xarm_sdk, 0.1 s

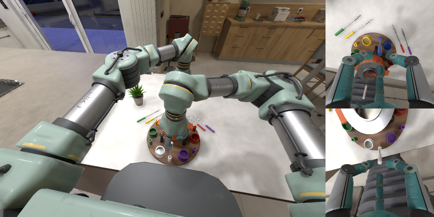R 326 10 263, 1 0 -100, -71 -70 0, 34, tips 0 -25 147, 22 12 147, -22 12 147. L 617 -4 264, 0 0 -100, 71 -71 0, 34, tips 0 25 147, 22 -13 147, -22 -12 147. Base. Camera 107 12 668, 67 11 -73, 16 -99 0
right.set_servo_cartesian([325.7, 10.0, 263.5, -179.7, -0.2, -45.2])
right.set_gripper_position(204)
right.move_thumb(0.0, -25.0, 146.9)
right.move_index(22.1, 12.3, 146.6)
right.move_middle(-21.6, 12.3, 146.5)
left.set_servo_cartesian([617.1, -4.0, 263.7, -179.9, -0.1, 44.8])
left.set_gripper_position(204)
left.move_thumb(0.0, 24.6, 146.8)
left.move_index(21.8, -12.9, 146.6)
left.move_middle(-21.9, -12.4, 146.6)
base.move(0.0, 0.0, 0.0)

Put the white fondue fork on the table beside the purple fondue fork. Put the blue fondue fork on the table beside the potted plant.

right.set_servo_cartesian([325.8, 10.7, 253.3, -179.7, -0.2, -45.2])
right.set_gripper_position(176)
right.move_thumb(0.0, -22.0, 146.9)
right.move_index(18.1, 10.3, 146.6)
right.move_middle(-18.6, 10.3, 146.5)
left.set_servo_cartesian([617.1, -3.8, 254.5, -179.8, -0.1, 44.9])
left.set_gripper_position(178)
left.move_thumb(0.0, 21.6, 146.8)
left.move_index(18.9, -10.9, 146.6)
left.move_middle(-18.9, -10.4, 146.6)
base.move(0.1, 0.1, 0.0)
